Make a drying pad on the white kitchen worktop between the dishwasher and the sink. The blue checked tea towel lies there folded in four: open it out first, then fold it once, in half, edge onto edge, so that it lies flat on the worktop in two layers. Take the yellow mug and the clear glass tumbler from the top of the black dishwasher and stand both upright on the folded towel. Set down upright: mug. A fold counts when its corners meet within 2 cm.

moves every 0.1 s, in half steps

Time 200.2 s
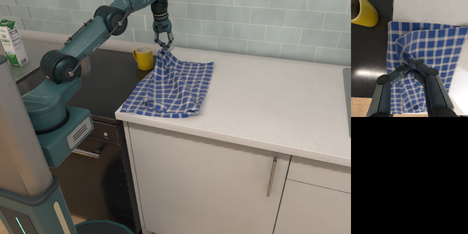C536 R485628567509599512598493482000t500494620i510503623m490500622e440584520

R562432450511504489500e525480469
R563438448511504489500e528482466
R568446442508504488500
R573456438506504487500
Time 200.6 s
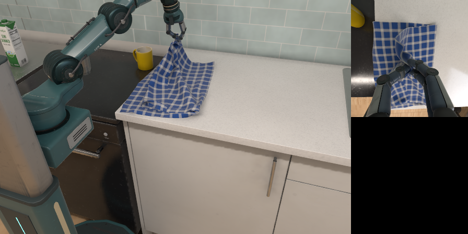C536 R500616556518597519597486479000t500495620i510503623m490500622e446580513

R574466435506504487500
R573472433506504489500
R575474433506506487500
R576480430503506486500
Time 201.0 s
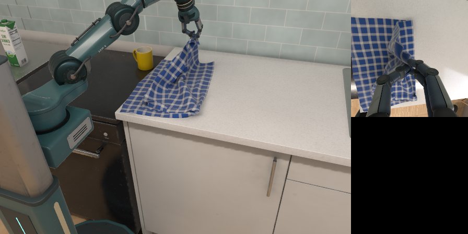C536 R516610542527594522594478475000t500495620i510503623m490500622e453578504

R574492431502506489500e540512465
R573510433501506491500e545520468
R572528436499506492500e542524469
R569540439499506492500
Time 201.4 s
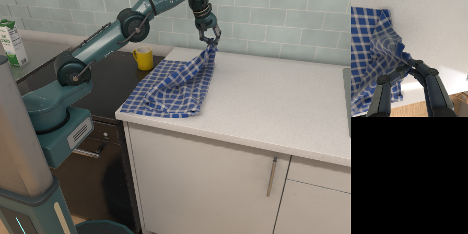C536 R532614529534592520592472471000t500494620i510503623m490500622e462581497

R567548440498504494500
R565550441498504494500
R565552441499506492500
R560556445501506491500
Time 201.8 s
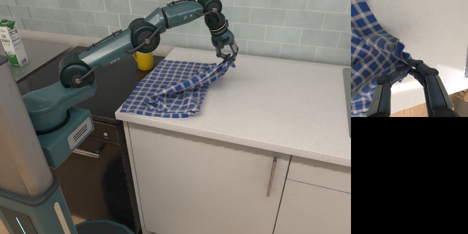C536 R547625516539590518589468468000t500494620i510503623m490499622e470587490

R558562450501506491500
R556570455501504491500
R551574459502504489500e526554479
R542572465504504488500
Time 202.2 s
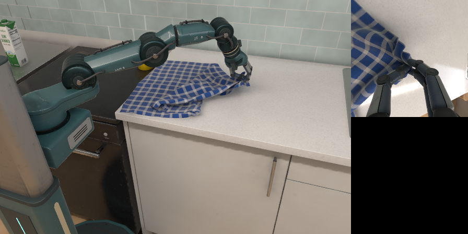C536 R559641507545587517586462465000t500494620i510503623m490499622e476597484

R530566473503504486500
R519554482502502489500
R507538491502500493500
R502520495
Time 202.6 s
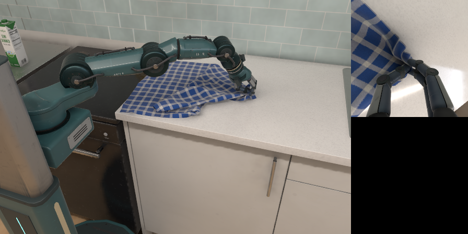C536 R563651504551584518583458464000t500494620i510503623m490499622e477605483

hold
hold
hold
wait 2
R496496500
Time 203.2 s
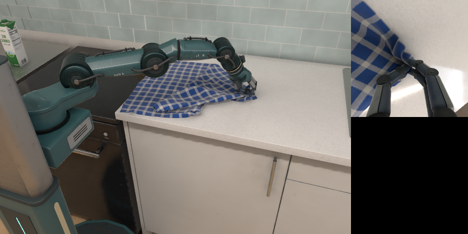C536 R563652504551584518583457464000t500494620i510503623m490499622e477605482

R494496500
hold
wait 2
Rt500520487i500482489m500486490
Rt500507496i500496496m500500497
